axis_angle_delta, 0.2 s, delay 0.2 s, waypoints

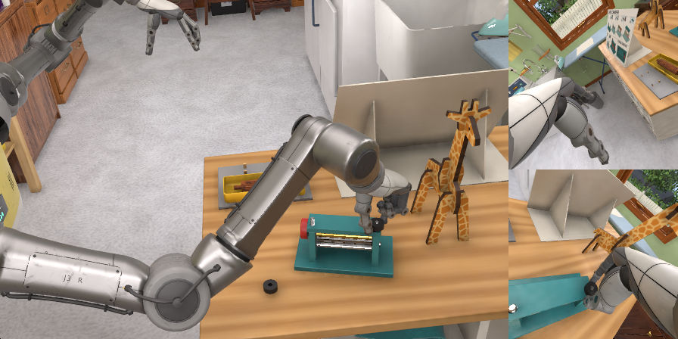R 816 -168 108, -3 2 -100, 89 46 -2, 16, tips 15 27 134, 16 71 136, 7 47 80, -11 44 71. L 490 464 266, 0 0 -100, -100 0 0, 104, tips 9 10 133, 25 -112 135, 6 -113 135, -11 -113 131. Camera 510 -903 758, 10 83 -55, 98 -17 -8

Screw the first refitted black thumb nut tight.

right position: 0.0 0.0 -0.1; gripper: 0.0; thumb: 0.3 2.6 -0.8; index: 0.4 -2.4 -1.0; middle: 0.0 0.0 -0.4; ring: 0.0 0.0 -0.3
left position: 0.0 0.0 0.0; rotation: 0.66 -0.72 0.23 0.1
